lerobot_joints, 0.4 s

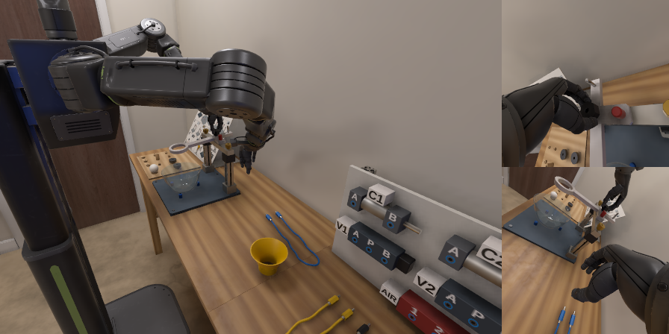R joints 98 54 -124 105 115 -30 -44, 474 -167 214, 0 0 -100, 27 96 0, 38, tips 12 14 105, 18 65 106, 4 64 106, -11 66 103, -23 67 92. L joints 115 24 -137 113 61 -66 127, 516 146 254, -1 0 -100, -86 -50 1, 26, tips 14 -21 104, 20 -59 105, 6 -60 105, -8 -33 51, -17 -33 46. Torso joints 848. Base. Camera 59 -813 590, 50 75 -44, 83 -55 2
{"right_j1.pos": 97.6, "right_j2.pos": 53.5, "right_j3.pos": -124.0, "right_j4.pos": 105.0, "right_j5.pos": 115.0, "right_j6.pos": -30.1, "right_j7.pos": -43.6, "right_grip.pos": 47, "right_thumb_x.pos": 12.4, "right_thumb_y.pos": 13.9, "right_thumb_z.pos": 104.8, "right_index_x.pos": 17.9, "right_index_y.pos": 64.6, "right_index_z.pos": 105.9, "right_middle_x.pos": 3.9, "right_middle_y.pos": 64.3, "right_middle_z.pos": 105.7, "right_ring_x.pos": -10.6, "right_ring_y.pos": 65.6, "right_ring_z.pos": 102.6, "right_little_x.pos": -22.9, "right_little_y.pos": 66.6, "right_little_z.pos": 91.8, "left_j1.pos": 114.6, "left_j2.pos": 23.9, "left_j3.pos": -137.5, "left_j4.pos": 112.9, "left_j5.pos": 61.4, "left_j6.pos": -66.2, "left_j7.pos": 127.3, "left_grip.pos": 32, "left_thumb_x.pos": 13.5, "left_thumb_y.pos": -20.5, "left_thumb_z.pos": 104.3, "left_index_x.pos": 20.3, "left_index_y.pos": -58.7, "left_index_z.pos": 105.2, "left_middle_x.pos": 5.9, "left_middle_y.pos": -59.7, "left_middle_z.pos": 104.5, "left_ring_x.pos": -8.2, "left_ring_y.pos": -33.3, "left_ring_z.pos": 51.1, "left_little_x.pos": -17.4, "left_little_y.pos": -33.2, "left_little_z.pos": 46.1, "t1.pos": 848.0, "forward.pos": 0.0, "left.pos": 0.0, "turn_left.pos": 0.0}

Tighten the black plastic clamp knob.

{"right_j1.pos": 97.5, "right_j2.pos": 53.6, "right_j3.pos": -124.0, "right_j4.pos": 105.0, "right_j5.pos": 115.1, "right_j6.pos": -30.1, "right_j7.pos": -43.8, "right_grip.pos": 48, "right_thumb_x.pos": 12.4, "right_thumb_y.pos": 13.2, "right_thumb_z.pos": 104.7, "right_index_x.pos": 17.9, "right_index_y.pos": 64.6, "right_index_z.pos": 105.9, "right_middle_x.pos": 3.9, "right_middle_y.pos": 64.4, "right_middle_z.pos": 105.7, "right_ring_x.pos": -10.6, "right_ring_y.pos": 65.7, "right_ring_z.pos": 102.6, "right_little_x.pos": -23.0, "right_little_y.pos": 67.2, "right_little_z.pos": 91.8, "left_j1.pos": 107.2, "left_j2.pos": 46.9, "left_j3.pos": -128.6, "left_j4.pos": 114.2, "left_j5.pos": 54.5, "left_j6.pos": -36.2, "left_j7.pos": 59.9, "left_grip.pos": 14, "left_thumb_x.pos": 14.6, "left_thumb_y.pos": -48.5, "left_thumb_z.pos": 93.3, "left_index_x.pos": 18.5, "left_index_y.pos": -43.6, "left_index_z.pos": 100.1, "left_middle_x.pos": 4.3, "left_middle_y.pos": -45.7, "left_middle_z.pos": 99.5, "left_ring_x.pos": -8.1, "left_ring_y.pos": -34.2, "left_ring_z.pos": 47.9, "left_little_x.pos": -17.7, "left_little_y.pos": -34.2, "left_little_z.pos": 43.0, "t1.pos": 848.0, "forward.pos": 0.1, "left.pos": 0.1, "turn_left.pos": 0.0}
